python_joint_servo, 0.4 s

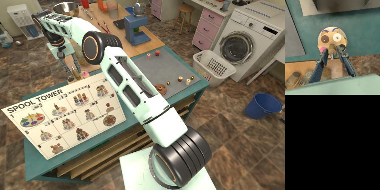R joints -18 67 34 36 -32 83 -164, 640 323 159, 0 0 -100, -37 93 0, 36. Torso joints 430. Base. Head -18 54. Camera -10 113 696, 56 -18 -81, -30 -95 0
arm.servo_j([-0.313, 1.177, 0.599, 0.622, -0.550, 1.440, -2.869])
arm.gripper.move(0.036)
torso.move(0.430)
base.move(0.000, 0.000, 0.000)
head.move(-0.306, 0.949)

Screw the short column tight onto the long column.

arm.servo_j([-0.276, 1.192, 0.717, 0.644, -0.660, 1.449, -3.000])
arm.gripper.move(0.015)
